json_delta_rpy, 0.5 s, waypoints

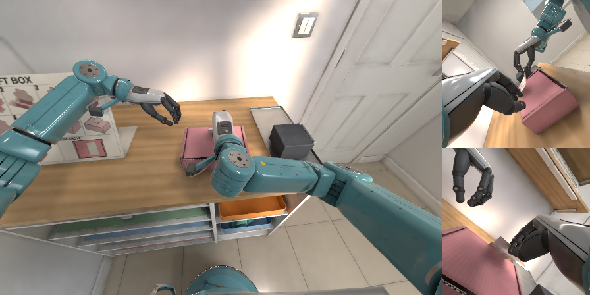R 522 -14 146, 67 0 -74, 74 0 67, 0, tips 15 40 123, 20 51 124, 4 51 124. L 563 141 152, 0 -42 -91, 0 91 -42, 10, tips 15 -34 125, 21 -59 126, 4 -60 126. Base. Camera 166 -3 452, 67 -3 -74, -4 -100 0

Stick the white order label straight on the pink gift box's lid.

{"right": {"position": {"x": -7.1, "y": -1.1, "z": -10.7}, "rotation": {"roll": 0.2, "pitch": 0.1, "yaw": 0.8}, "thumb": {"thumb_x": 1.5, "thumb_y": 12.4, "thumb_z": -4.8}, "index": {"index_x": 0.0, "index_y": -10.7, "index_z": -4.8}, "middle": {"middle_x": 1.0, "middle_y": -4.1, "middle_z": -1.9}}, "left": {"position": {"x": -0.2, "y": -43.0, "z": -4.8}, "thumb": {"thumb_x": 0.1, "thumb_y": 0.0, "thumb_z": 0.0}, "index": {"index_x": 0.0, "index_y": 0.1, "index_z": 0.0}, "middle": {"middle_x": 0.0, "middle_y": 0.1, "middle_z": 0.0}}, "base": {"forward": 0.3, "left": -0.5, "turn_left": 0.0}}
